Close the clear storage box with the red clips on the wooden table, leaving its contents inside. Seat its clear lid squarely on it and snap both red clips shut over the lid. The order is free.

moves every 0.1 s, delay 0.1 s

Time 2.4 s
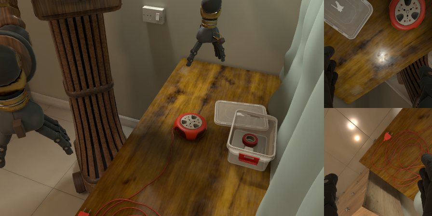C540 R423621355500600500592500539126t500425645i523574647m500574647r477574647e391588430 L544641499500600500408500461126t500576645i523426647m500426647r477426647e553550578

hold
L499500500
L498500500500499501500
R500499501 L495500499499498502500
L492501498498497504500
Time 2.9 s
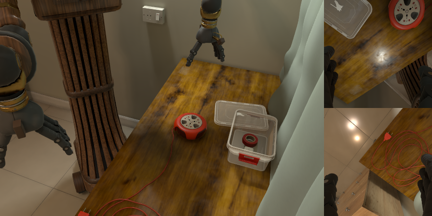C540 R423621355500600500592500539126t500425645i523574647m500574647r477574647e391588430 L543641499498600500409498459126t500576645i523426647m500426647r477426647e553552578

L489501496498496506500
L487501495497494507500
L483501494496493509500
L481500493496492511500
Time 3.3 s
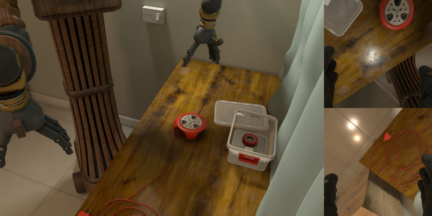C540 R423621355500600500592500539126t500425645i523574647m500574647r477574647e391588430 L537641496488599495413487452126t500576645i523426647m500426647r477426647e553550578

L479499491496490512500
L478498489496488513500
L476497487495487515500
L476495486495485516500
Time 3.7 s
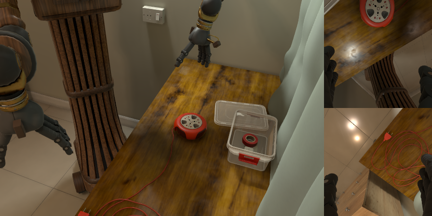C540 R423621355500600500592500539126t500425645i523574647m500574647r477574647e391588430 L526641491470594484428467439126t500576645i523426647m500426647r477426647e552553579

L476492485496483517500
L477490482496482518500
L480488480496480519500
L483486479496478521500
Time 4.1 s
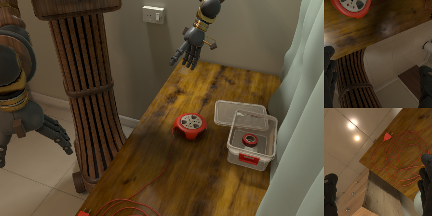C540 R423621355500600500592500539126t500425645i523574647m500574647r477574647e391588430 L516636483452582468459447426126t500576645i523426647m500426647r477426647e552554580

L486485478497477521500
L491484476498476522500
L496483476499474523500
L501484476500472523500
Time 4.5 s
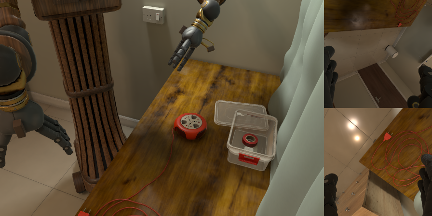C540 R423621355500600500592500539126t500425645i523574647m500574647r477574647e391588430 L512628472444562445509439421126t500576645i523426647m500426647r477426647e551556582

L507486477501472523500
L513487478501471524500
L519490480502470525500
L524494483504469525500
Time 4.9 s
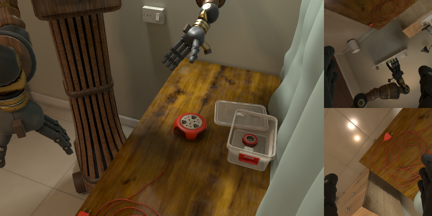C540 R423621355500600500592500539126t500425645i523574647m500574647r477574647e391588430 L518623462454545423563455436126t500576645i523426647m500426647r477426647e549559584

L528499487505469525500
L531504491506468524500
L533508495507468523500
L535512500507468522500
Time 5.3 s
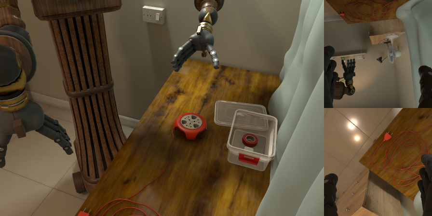C540 R423621355500600500592500539126t500425645i523574647m500574647r477574647e391588430 L532624457480540411596490474126t500576645i523426647m500426647r477426647e547562586

L537516505508467521500
L537520510509468518500
L534522514509470514500
L529523517510472512500
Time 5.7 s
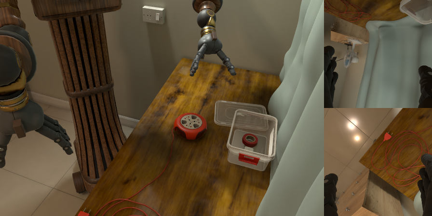C540 R423621355500600500592500539126t500425645i523574647m500574647r477574647e391588430 L549633461511550414596518523126t500576645i523426647m500426647r477426647e545565588

L523523521512475511500
L517523524513477510500
L512524527513479509500
L507524529514481509500
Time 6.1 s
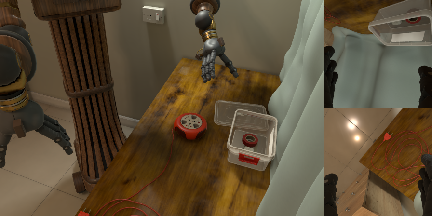C540 R423621355500600500592500539126t500425645i523574647m500574647r477574647e391588430 L558644472529568433577525559126t500576645i523426647m500426647r477426647e543569589

L504522529514482510500
L501520529514483510500
L500519528513485509500
L501517526512486508500
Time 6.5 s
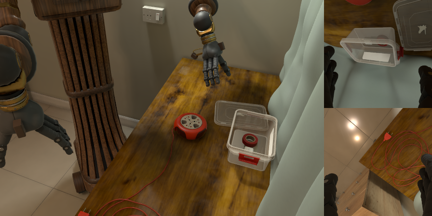C540 R423621355500600500592500539126t500425645i523574647m500574647r477574647e391588430 L559655487532586460553519583126t500576645i523426647m500426647r477426647e541573590

L501515524512487507500
L501512521511488507500
L502511519510488507500
L502509516508489506500
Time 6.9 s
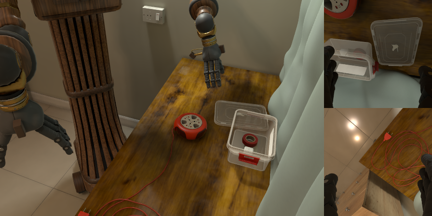C540 R423621355500600500592500539126t500425645i523574647m500574647r477574647e391588430 L559660496529593478537510593126t500576645i523426647m500426647r477426647e538578589

L501508514507491505500
L501506511506492504500
L500505509506493504500
L499505508505495504500
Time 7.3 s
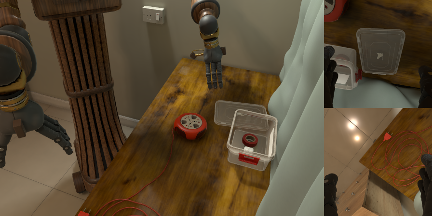C540 R423621355500600500592500539126t500425645i523574647m500574647r477574647e391588430 L560664501524597491524503597126t500576645i523426647m500426647r477426647e536583588

L499504506503496503500
L500502504502497502500
L499501503502498501500
L499500501
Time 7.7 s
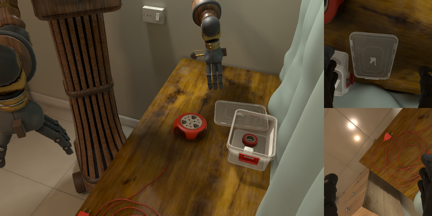C540 R423621355500600500592500539126t500425645i523574647m500574647r477574647e391588430 L559665503521598496519500598126t500576645i523426647m500426647r477426647e535585587

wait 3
Lt500502499i500498499m500498499r500498499
Lt500509495i500491496m500491496r500491496
Lt500518488i500481489m500481489r500481489
Lt500524483i500478487m500478487r500478487
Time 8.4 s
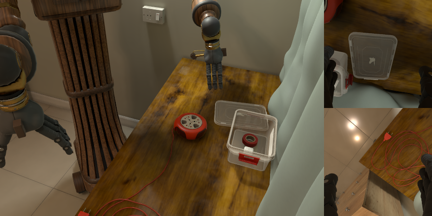C540 R423621355500600500592500539126t500425645i523574647m500574647r477574647e391588430 L559665503521598496519500598126t500579643i523422645m500422645r477422645e535585587

Lt500521483i500480486m500480486r500480486
Li500487490m500487490r500487490
Lt500507493
hold
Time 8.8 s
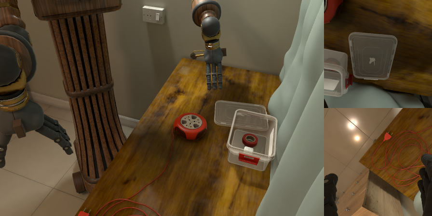C540 R423621355500600500592500539126t500425645i523574647m500574647r477574647e391588430 L559665503521598496519500598126t500600627i523400630m500400630r477400630e535585587

hold
R500502500 L500502500
R500508500e500508500 L500508500e501507500
R500515500e500517500 L500515500e502514500
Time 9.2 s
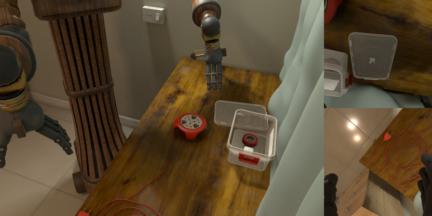C540 R423623355500600500592500539126t500425645i523574647m500574647r477574647e391590430 L559667503521598496519500598126t500602625i523398629m500398629r477398629e535587587

R500522500e500522500 L500522500e500521500
R500525500e499523501 L500526500e496527500
R500526500e499523501 L500525500e496527500
R499521500e500521500 L500521500e499522500
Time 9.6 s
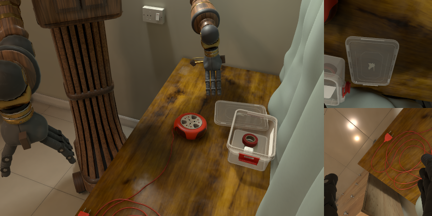C540 R423633355500600500592500539126t500425645i523574647m500574647r477574647e391600430 L559677503520598496519500598126t500602625i523398629m500398629r477398629e534598587

R499520500e500521500 L500520501e500521500
R500520500e500520500 L500520501e500520500
R500516501e500519499 L500516500e504515500
R500507500e501513499 L500508500e507506500
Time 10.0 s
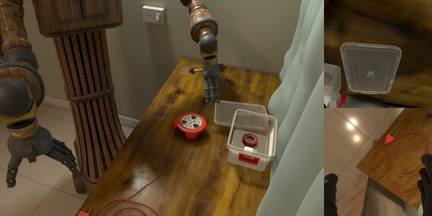C540 R423642355500600500592500539126t500425645i523574647m500574647r477574647e391609430 L559686503521598496519500598126t500602625i523398629m500398629r477398629e534607587

hold
hold
hold
hold
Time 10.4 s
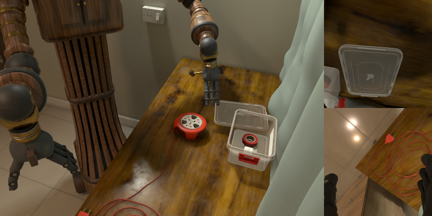C540 R423643354500600500592500539126t500425645i523574647m500574647r477574647e391610430 L559687503521598496519500598126t500602625i523398629m500398629r477398629e535607587

hold
R500504500 L500503500
R500509501e500510500 L500509500e500510500
R500514501e500516500 L499514500e501514500
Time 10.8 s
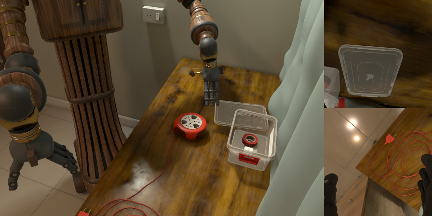C540 R423644354500600500592500539126t500425645i523574647m500574647r477574647e391612430 L559688503521598496519500598126t500602625i523398629m500398629r477398629e535609587

R500513500e500514500 L499513500e502512500
hold
hold
hold
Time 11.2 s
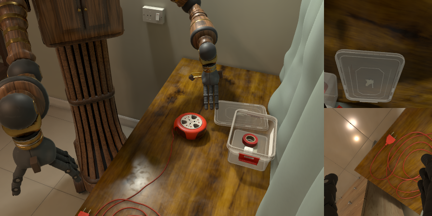C540 R423648354500600500592500539126t500425645i523574647m500574647r477574647e391615430 L559692503521598496519500598126t500602625i523398629m500398629r477398629e535612587

hold
hold
L505504497500500502500
L511509493501500504500
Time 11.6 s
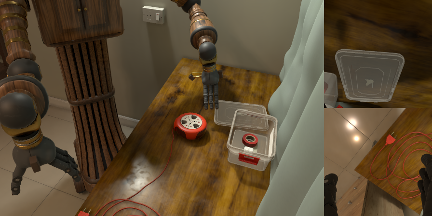C540 R423648355500600500592500539126t500425645i523574647m500574647r477574647e391615430 L559692503520598496519500598126t500602625i523398629m500398629r477398629e535613587

L520515489501500506500
L525519486501500508500
L524521487502500508500
L520520490501500507500
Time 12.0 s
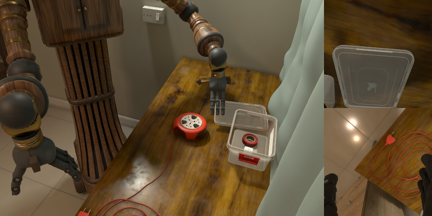C540 R423648355500600500592500539126t500425645i523574647m500574647r477574647e391615430 L569701497508600499519500598126t500602625i523398629m500398629r477398629e531625575

L516519494500500505500
L512518497500500504500
L508513498500500503500
L505508499500500502500
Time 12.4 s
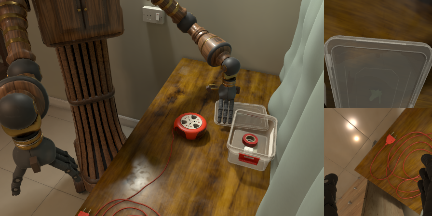C540 R423648354500600500592500539126t500425645i523574647m500574647r477574647e391615430 L574708496501600499519501598126t500602625i523398629m500398629r477398629e529631566

L503504500
hold
hold
hold
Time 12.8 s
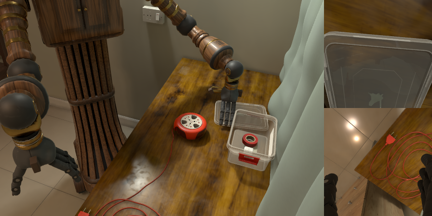C540 R423648354500600500592500539126t500425645i523574647m500574647r477574647e391615430 L576710495500600499519501598126t500602625i523398629m500398629r477398629e529631565

L500503500
L500506500
L500507500
L500507500
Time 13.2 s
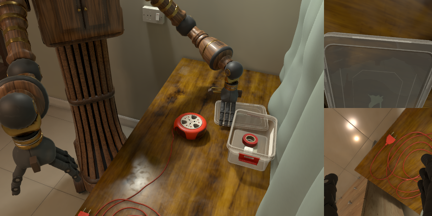C540 R423648354500600500592500539126t500425645i523574647m500574647r477574647e391615430 L575711495500600499519501598126t500602625i523398629m500398629r477398629e528632564

hold
hold
L500500501
hold
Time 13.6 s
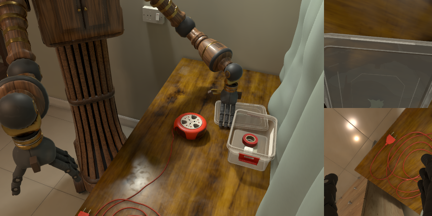C540 R423648354500600500592500539126t500425645i523574647m500574647r477574647e391615430 L576713495500600499519501598126t500602625i523398629m500398629r477398629e528633564

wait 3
L500501500
L500502500t500492508i500510506m500510506r500510506
L500502500t500498502i500501501m500501501r500501501
Lt500495504i500502502m500502502r500502502
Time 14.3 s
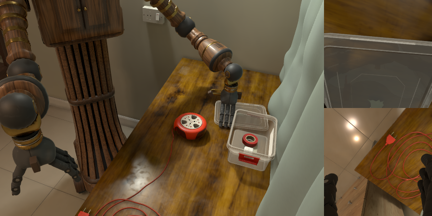C540 R423648355500600500592500539126t500425645i523574647m500574647r477574647e391615430 L576713495500600498519502598126t500601627i523402631m500402631r477402631e528633563

Lt500492505i500503502m500503502r500503502
hold
hold
Lt500494505
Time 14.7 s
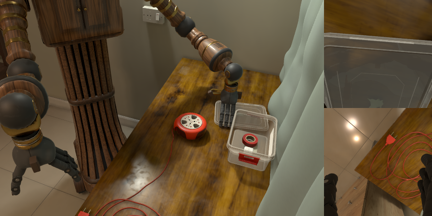C540 R423648355500600500592500539126t500425645i523574647m500574647r477574647e391615430 L576713495500600499519501598126t500598628i523402632m500402632r477403632e528633563

R501500500
hold
L500501500
L500502501
L498503503
L495502505i500503502m500503502
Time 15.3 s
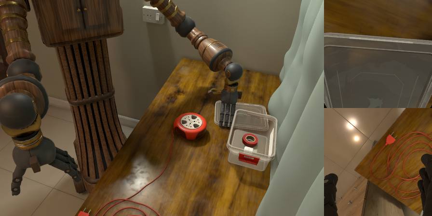C540 R423648354500600500592500539126t500425645i523574647m500574647r477574647e391615430 L576712495500600499519501598126t500597629i523403632m500403632r477403632e528633564

L490502508t500497503i500502502m500502502
L484502513
L479502517
L477502519
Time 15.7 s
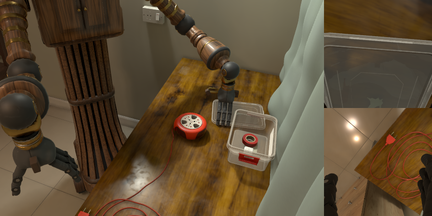C540 R423648354500600500592500539126t500425645i523574647m500574647r477574647e391615430 L571712499500600499519501598126t500598630i523403632m500403632r477403632e527631572

L480502517i500503502m500503502r500503502
L486502512
L492502507
hold
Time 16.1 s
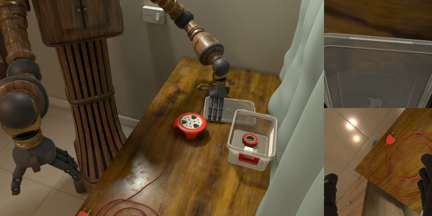C540 R423648355500600500592500539126t500425645i523574647m500574647r477574647e391615430 L563712505500600499519501598126t500597630i523403633m500404633r477404632e527627579

hold
L499502501
hold
L500500500500500500500
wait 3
L500500500
hold
Lt500496502r500503502
hold
Lt500498502i500502501m500502501r500502502
L500502501t500500501i500501500m500501500r500501500
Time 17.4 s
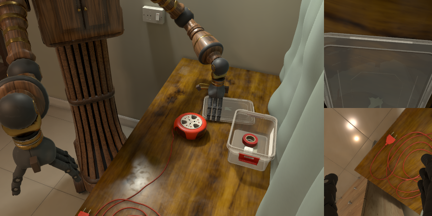C540 R423648354500600500592500539126t500425645i523574647m500574647r477574647e391615430 L563712505500600499519501598126t500598630i523404633m500404633r477404633e527627579

L499503501t500501499i500499499m500499499r500499499
Lt500502498i500497498m500497498r500497498
Lt500503497i500495498m500495498r500495497
Lt500504496i500496498m500496498r500494496
Lr500495497
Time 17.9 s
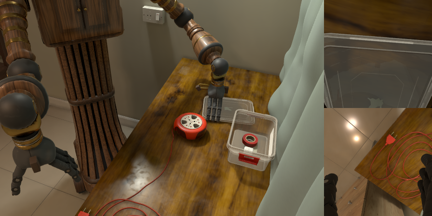C540 R423648355500600500592500539126t500425645i523574647m500574647r477574647e391615430 L563713505500600499519501598126t500600627i523400630m500400630r477401631e527628579

Lt500503497
hold
L503500500t500501500r500501501
L508500499
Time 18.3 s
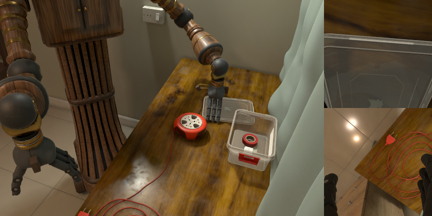C540 R423648355500600500592500539126t500425645i523574647m500574647r477574647e391615430 L563713505500600499519501598126t500604624i523399630m500399630r477397628e527628579

L516499497
L524500495
L529500494t500500499
L529500494
